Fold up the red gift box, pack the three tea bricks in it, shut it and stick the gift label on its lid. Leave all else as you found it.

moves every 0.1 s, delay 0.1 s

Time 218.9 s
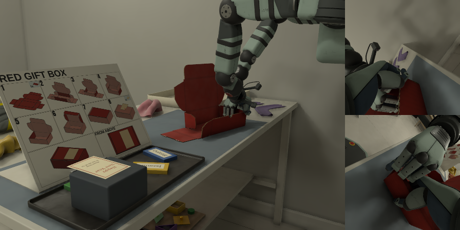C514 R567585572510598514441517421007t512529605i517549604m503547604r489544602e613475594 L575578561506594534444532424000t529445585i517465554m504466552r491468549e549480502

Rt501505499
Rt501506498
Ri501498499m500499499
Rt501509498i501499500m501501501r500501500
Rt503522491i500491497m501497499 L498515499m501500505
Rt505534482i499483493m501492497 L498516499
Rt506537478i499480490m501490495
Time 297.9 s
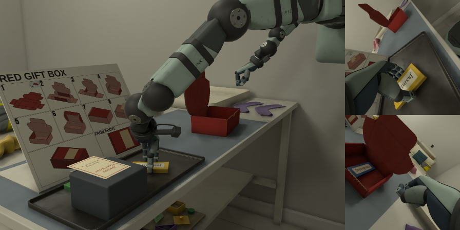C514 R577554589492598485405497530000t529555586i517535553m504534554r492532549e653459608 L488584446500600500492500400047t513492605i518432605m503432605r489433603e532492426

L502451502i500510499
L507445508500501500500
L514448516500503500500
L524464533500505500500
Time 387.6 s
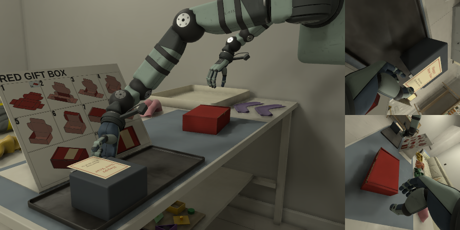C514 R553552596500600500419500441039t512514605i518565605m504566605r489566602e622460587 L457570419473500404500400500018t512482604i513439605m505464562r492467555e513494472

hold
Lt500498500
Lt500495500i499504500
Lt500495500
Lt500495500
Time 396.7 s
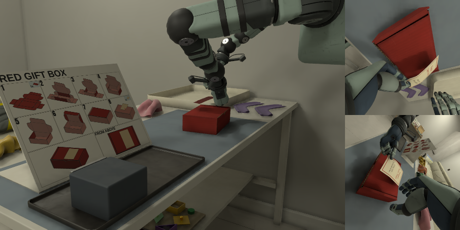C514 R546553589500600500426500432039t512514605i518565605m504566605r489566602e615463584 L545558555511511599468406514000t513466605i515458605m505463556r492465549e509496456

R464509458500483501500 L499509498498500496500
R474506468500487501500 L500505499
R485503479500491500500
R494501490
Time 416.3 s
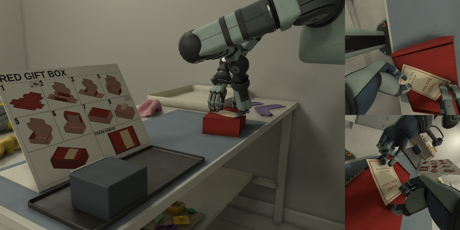C514 R549570561498600499448498414040t513513605i518566606m503566605r489566602e605469578 L562568540496557582461423551003t513472604i513449605m506464562r492467555e517508469

Lt500496500i501505500
Rt499501499 L500500500t500496500i501505500
Ri500500501 Lt500496500i501505500
Lt500496500i500504500
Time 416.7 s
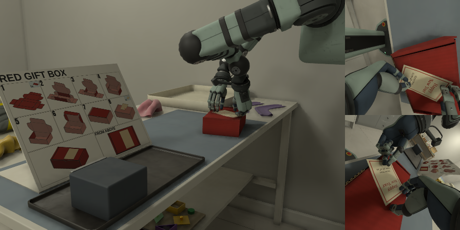C514 R549570561498600499448498414040t512513604i518566605m503566605r489566602e605469578 L562569540496557582461423551000t513467604i514454606m506464562r492467555e517508469

Rm500505503 Lt500499500i500502500
Rt500501500 Lt501491497i502510496m500500499r500500499
L503496499t501493497i502508497
Rt500501501 L507489499t500502499i500498499m499500500
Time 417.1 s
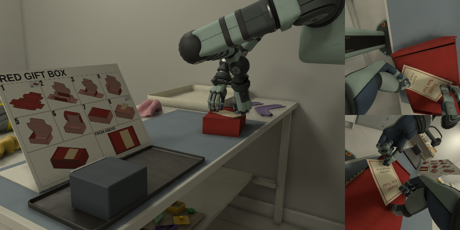C514 R549570561498600499448498414039t512513604i518565605m503566605r489566602e605469578 L562569540496557582461423551000t513465604i515457605m506464562r492467555e517508469

L514488497502500501500t500512500i498487500m500500501r500500501
L520494493505500504500t500515500i498484500m500500501e505507506
Rm500505503 L521504493508500507500
L517514497511500508500t500506500
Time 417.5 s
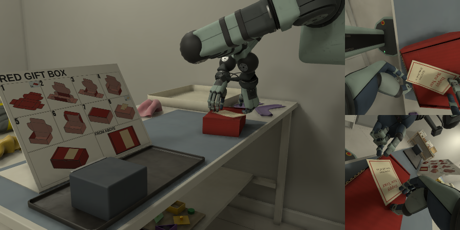C514 R549570561498600499448498414039t512514605i518566606m503566605r489566602e605469578 L568565539494554584463421548006t513474604i514447605m505464562r492467555e518508471

Rt501500500 L509517503509500507500
L501512508505500504500
Rt501499500 L496505511
L494501512
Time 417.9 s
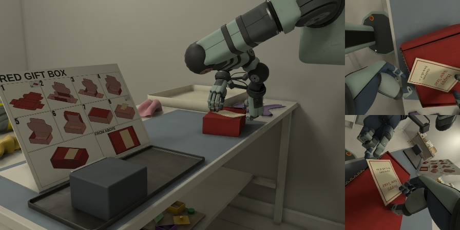C514 R549570561498600499448498414039t512514605i518565606m503565605r489566602e605469578 L572570540490542590471412538016t513480604i513441605m505464562r492467556e521515471

Rm500506502 L496497510499500499500
L498493506496500497500
Ri499500499 L498491503493500494500
L496490502491500493500
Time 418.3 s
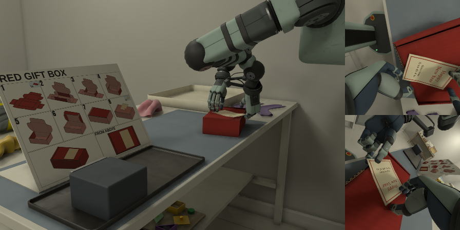C514 R549570561498600499448498414039t513514604i518566606m503566605r489566602e605469578 L570569544491546588468415541016t513480604i513441605m505464562r492467556e521513473

L494491501491500494500e498491505
L492493503493500495500
Ri501500500 L491497502495500496500
L489498500
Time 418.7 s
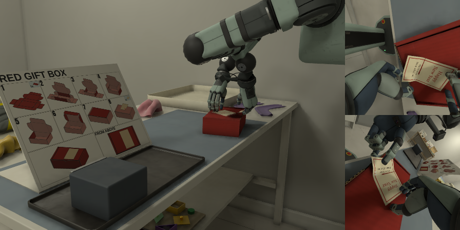C514 R549570561498600499448498414039t513514604i517565605m504566605r489566602e605469578 L568566545496556583461423550016t513480604i513441605m505464562r492467556e520509475

Rt500498500 L489499497
L490500495
Ri500500501 L491500494
Rm500505503 L492500495
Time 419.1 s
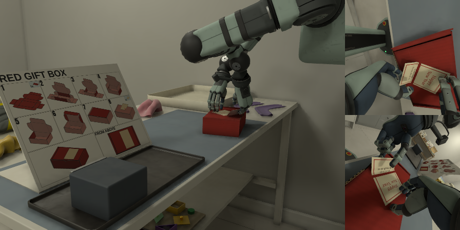C514 R549570561498600499448498414039t513514604i518565605m504566605r489566602e605469578 L564566544496557582460424551016t513480604i513441605m505464562r492467556e518508472

L494501496t500497500i500503500
L499503497t500495500i500504500
L502505497i500504500
L503505497t500496500i500505500
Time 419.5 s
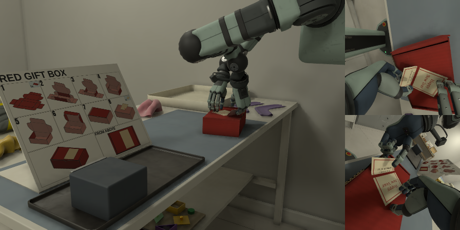C514 R549570561498600499448498414039t513513604i518565606m504565605r489566602e605469578 L562566542496557582460424551011t513477604i513443605m505464562r492467556e517508470

Ri500501500 L502505497t500497500i500505500
L502505497t500497500i500505500
L502504497t499497500i500505500
Lt499497500i500505500
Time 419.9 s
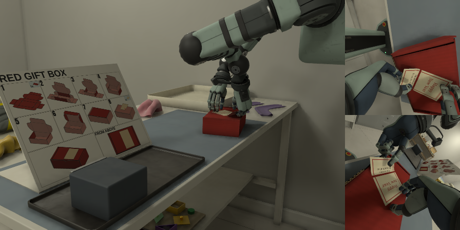C514 R549570561498600499448498414039t513513604i518565605m504565605r489566602e605469578 L562568540496557582460424551005t513473604i513449605m505464562r492467556e517509469

Rt501498501m500506503 Lt500497500i501505500
Ri499501500 Lt500496500i501506500
Lt500496500i501505499
Rm499506502 Lt500496500i500504499
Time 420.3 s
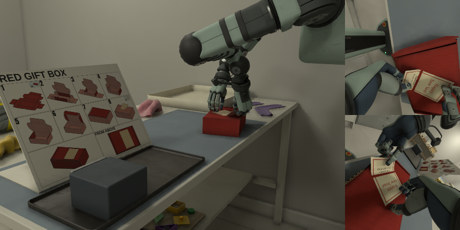C514 R549570561498600499448498414039t513513605i517566605m504565605r489566602e605469578 L563569540496557582460424551000t513469604i514455606m505464562r492467556e517509469

Ri501500500 Lt500496500
Ri501500500m499507502 L500499500t501496499i501504499
L501498500t502486494i503516493m500500498r500500498
Rt501498500 L501497500t503476487i505526485m500500497
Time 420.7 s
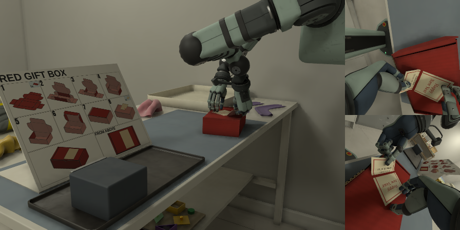C514 R549570561498600499448498414039t512513605i518566605m503565605r489566602e605469578 L563568540496557582460424551000t513467604i514457605m505464562r492467556e517509469

L501497499t503473485i506528482r500500497
L502496498i506528482m500500497
L502495498r500500498
Ri500499500 L503494497m500500497r500500498
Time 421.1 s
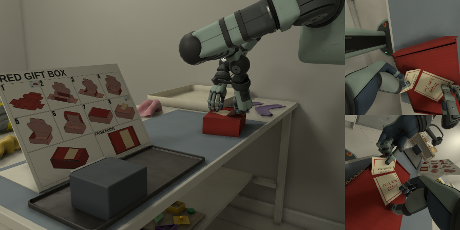C514 R549570561498600499449498414039t513514605i518566605m503566605r489566602e605469577 L563568540496557582460424551000t513465604i514458605m505463558r492466552e517509469

Rt501497500 L503494497r500500498
L503495497
Rt500499500 Li506527483m500500498r500500498
hold
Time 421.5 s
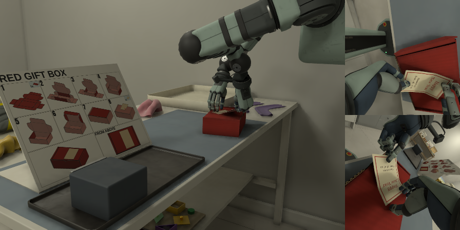C514 R549570561498600499448498414040t513512604i518565605m503566605r489566602e605469578 L563566540496557582460424551000t513465604i514459605m505463556r492466550e517508469

Ri499500500
Lm500499498r500499498
R504506500t499500500 L501499499
R504499500m500506503 L500498500
R504493503 L499496501
R503490507t500501500 L499495502r500499499
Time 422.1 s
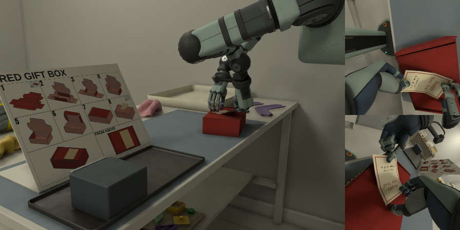C514 R549570561499600499448499414041t512512604i517566605m503568606r489566602e605468578 L563566540496557582460424551000t513465603i514458605m505462553r492465547e517508469

R502490514i501500500m501497499 L498494502
R501494521m500495498 L498493503
R501501520m500495498 L498493503
R501508512 L497493504
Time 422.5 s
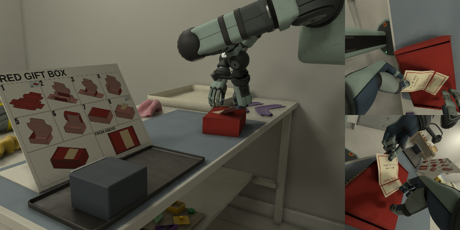C514 R550567567500600500448500415041t512513605i518565605m503568607r489566602e607466579 L562564541496557582460424551000t512464603i514458605m505462553r492465547e516506470

R501512505 L497493504
R502513501 L497494503
R502509499 L498495503
L499495503e498490504
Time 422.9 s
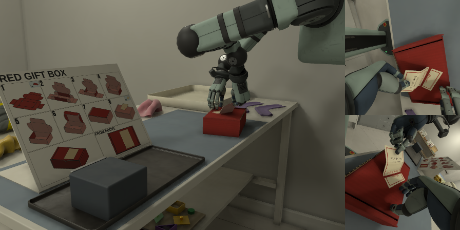C514 R550570570499600499448499414040t512513604i518565605m504565605r489566602e607471580 L561561543496557582460424551000t512464603i514458605m505462553r492465547e516504471

L500495502e497489503
L501495500
Rt501501500 L501496498
L501496498
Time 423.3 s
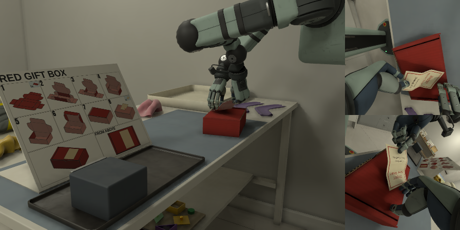C514 R550570570499600500448499414040t512513604i518565605m503565605r489566602e607471580 L560559544496557582460424551000t512464603i514458605m505462553r492465547e515500472

L502496498
Ri499501500m500501501 L502496498
L502496498
L501497498t507476487i506528482r500499500
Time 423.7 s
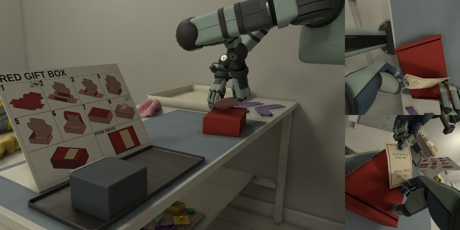C514 R550570570499600500448499414040t512513604i518565605m503565605r489566602e607471580 L561557543496557582460424551000t510464603i514459605m505462553r492465547e515499472

L501498498
hold
Lt509482491i503514491
Rm500502501 Lt503500501i498492506m500500499
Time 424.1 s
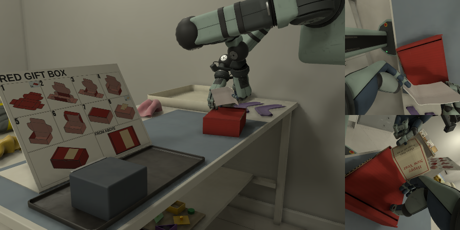C514 R550570570499600500448499414040t512513604i517565605m503565605r489566602e607471580 L561557542496557582460424551000t511450596i519481592m505462553r492464547e515499472

hold
Ri500500501m500502502 Lt503500502i499494505m500501500
R502505499t502501501 Lt501504503i499491506m500501499
R502499499 L500500500t501504503
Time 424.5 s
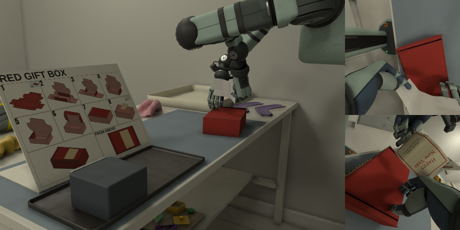C514 R550570570499600500448499414040t512513604i517566605m503565605r489566602e607471580 L561557542496557582460424551000t513448597i518478595m505460553r492464547e515499472

R501494499t501501500 Lt501507503i498491505m500502500
R501490499t499500500 Lt501506503i498489506r500500501
R504484503501499500500i500500499m500500499 L502498499502498498500r500501501
R509479512500498500500m500499499 L502498499504495493500t502504502i498490506m501502500
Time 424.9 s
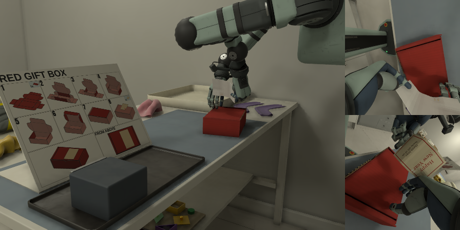C514 R550568570500600499448499414039t514514605i517566606m503567607r489566602e607469580 L561557542496557582460424551000t511451598i518478595m505461554r492464547e515499472

R512477518500496500500 L501498500505492490500t502505503i498489507r500501501
R513478522500496500500 L501498501505491489500m500502501
R512481521500496500500 L501498501506491488500
R512484518500497500500 L502498500506491488500t503508504i498487507m500502502r500500502
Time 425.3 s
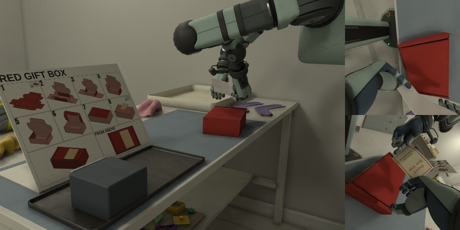C514 R554559577499600500452500412040t513513605i517565605m503566606r489566602e611463581 L561556543494553585446427542000t510452599i517476597m505461554r492465548e514502466

R509489511500497500500 L502498499506491488500m500502504r500501503
R505494505 L502498500506491488500t503511505i497484507m500502505r500501504
L502498499506491488500t504509504m500501506r500501504e503517477
L502498499506491488500r500500503
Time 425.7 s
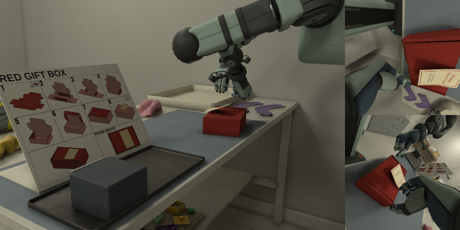C514 R557555583499600500456499410040t513513605i517565605m503566606r489566602e614461583 L562555543491546588429435527000t507455601i517472599m505463556r492466551e513507456

L502498500506490488500i498488505m500500505r500500503
L502498500507490488500
L502498500507491489500
L502497501506491489500
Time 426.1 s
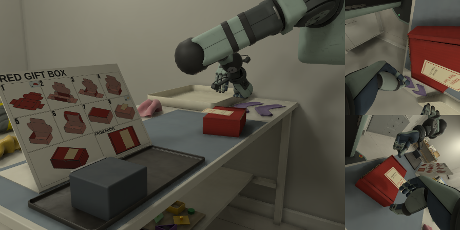C514 R557555583500600500456500410040t513513605i517565605m503566606r489566602e614461583 L562554543487541590417446513000t506460603i515465603m505463561r492466554e515514447

L502497501506491488500
R501500499 L502498501506491488500
L502498501506491488500
L503497501506491488500
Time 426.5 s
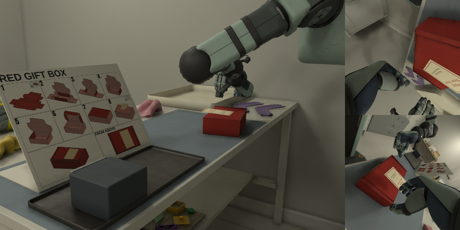C514 R557555583500600500456500410040t513513605i517565605m503566606r489566602e614461583 L562553544481536591408461497000t506460603i515464603m505463562r492466555e518519440

L503497501506491488500
L502498501506490489500
L502498501506490489500
L503498501506491488500
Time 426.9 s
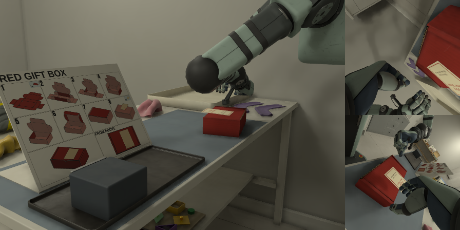C514 R557555583500600500456500410040t513513605i517565605m503566606r489566602e614461583 L563552545475532591404479481000t506460603i515464603m505463562r492466555e522524434

L503498501506491489500e515515491
L502498500506492490500
L501498500504494493500
L501499500502497497500
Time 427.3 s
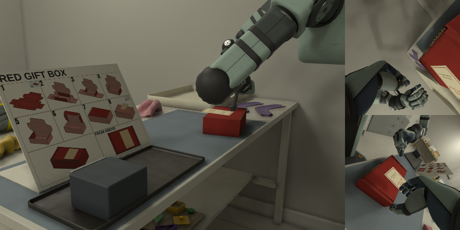C514 R557555583500600500456500410040t513513605i517565605m503566606r489566602e614461583 L563551545467529590406499466000t506460603i515464603m505463562r492466555e527529430

L501499500501499499500
L501500499
hold
hold
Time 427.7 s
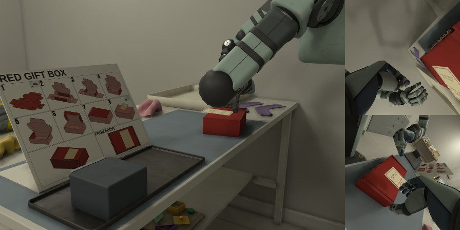C514 R557555583500600500456500410040t513513605i517565605m503566606r489566602e614461583 L563551545465528589407503463000t506460603i515464603m505463562r492466555e529530430

hold
R502499499 L503499499
hold
hold
R501499499
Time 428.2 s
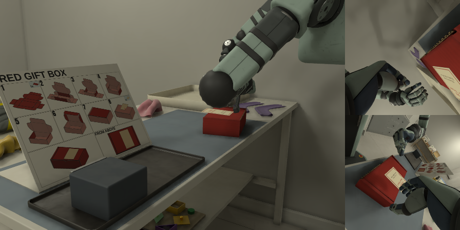C514 R558555583500600500456500410040t513513605i517565605m503566606r489566602e614461583 L564551545465528589407503463000t506460603i515464603m505463562r492466555e529531430

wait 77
R491501493 L497500495499504508500t506504502i498492503
R480503485 L492500491498507515500t506514503i498483504
R467507477500499500500 L488499488497509519500t505524502i497474504
R458509472 L487499488496510521500t505528501i497468502
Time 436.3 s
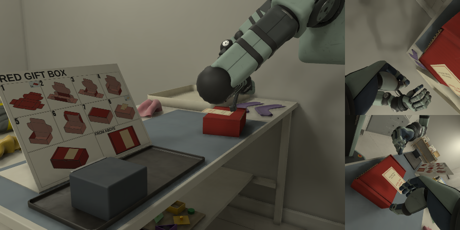C514 R554555580500600500456500410040t513513605i517565605m503566606r489566602e612462581 L562551544467526591406492468000t506462604i515462604m505463562r492466555e526528429

R453510470500499500500 L487498488496510522500t503523499i499474499
R455510470500499500500 L487498489496510522500i500484498
R467516476 L488499489496510522500i500493498e490484498
R481523484 L489499489496510522500
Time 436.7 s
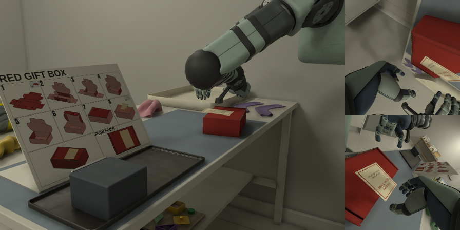C514 R534560568500600499457500410040t513513605i517565605m503566606r489566602e600473574 L556551539473521594410461483032t512491605i513429606m505463562r492466555e520518427

R495527491 L489499489496510522500
R504525497 L488498489497511522500
R508516498 L489498489497511522500
R509506497 L489499489496510522500
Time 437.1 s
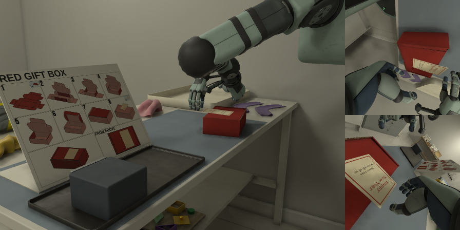C514 R529569564500600499457500410040t513513605i517565605m503566606r489566602e596485569 L552550535480519596423436496036t512493604i512428605m505463562r492466555e516512426

R510500497 L488498489496510522500
R510498497 L488498489496510522500
R510499496 L488499489496510522500
R509499497 L489499490497510521500
